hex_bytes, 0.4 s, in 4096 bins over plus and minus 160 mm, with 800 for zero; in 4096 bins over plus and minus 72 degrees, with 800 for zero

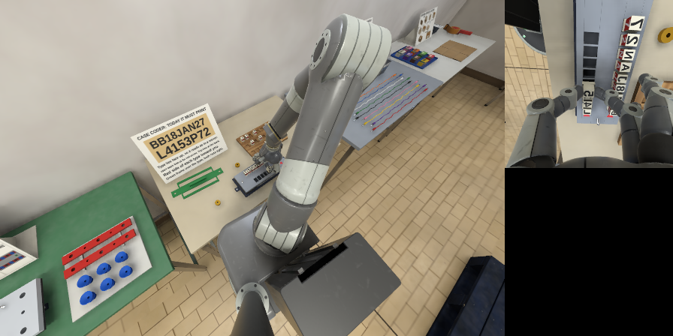R 92 778 489, 0 100 1, -61 -1 80, 15, tips 0 -21 175, 30 95 176, 0 17 178, -30 95 176. Base. Camera 872, 0 85 53, 100 0 0

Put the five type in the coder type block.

80F7F4851800800800FFF800800800800800800800800800800800800800800800
